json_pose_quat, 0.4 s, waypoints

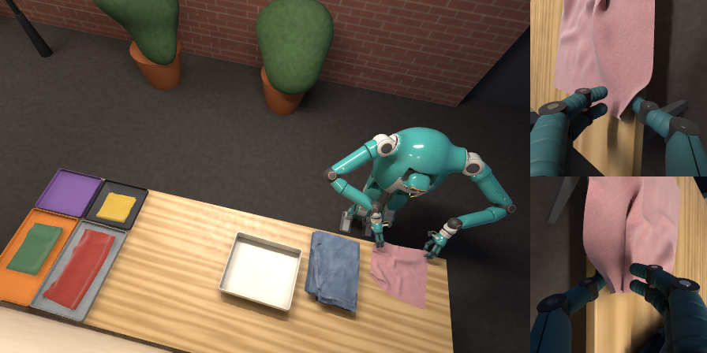R 454 -109 833, 60 38 -70, 74 5 67, 26, tips 0 -22 145, 12 21 146, -12 21 146. L 446 170 829, 63 -33 -70, -75 -1 -67, 26, tips 0 22 146, 12 -21 147, -12 -21 147. Base. Camera 1094 -736 2483, -48 -6 -87, -23 97 5
{"right": {"position": [0.454, -0.109, 0.833], "rotation": [0.121, 0.582, 0.715, 0.368], "gripper": 0.026, "thumb": [0.000, -0.022, 0.145], "index": [0.012, 0.021, 0.146], "middle": [-0.012, 0.021, 0.146]}, "left": {"position": [0.446, 0.170, 0.829], "rotation": [0.135, -0.611, 0.691, -0.362], "gripper": 0.026, "thumb": [0.000, 0.022, 0.146], "index": [0.012, -0.021, 0.147], "middle": [-0.012, -0.021, 0.147]}, "base": [0.000, 0.000, 0.000]}

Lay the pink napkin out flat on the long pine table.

{"right": {"position": [0.452, -0.109, 0.831], "gripper": 0.015, "thumb": [0.000, -0.015, 0.146], "index": [0.012, 0.016, 0.146], "middle": [-0.012, 0.014, 0.146]}, "left": {"position": [0.445, 0.170, 0.828], "gripper": 0.016, "thumb": [0.000, 0.019, 0.146], "index": [0.012, -0.014, 0.147], "middle": [-0.012, -0.013, 0.147]}}
